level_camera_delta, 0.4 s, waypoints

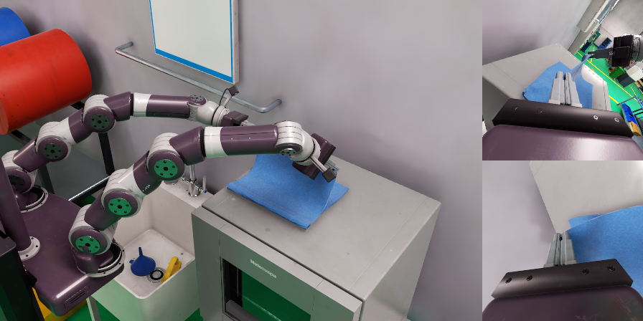R 223 762 1003, 57 70 43, -56 71 -42, 3. L 61 778 1183, 90 19 -38, -30 -35 -89, 3. Camera 2308, 0 59 81, 100 1 0

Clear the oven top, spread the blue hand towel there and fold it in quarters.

R519534523498498504503 L518534522480490507503
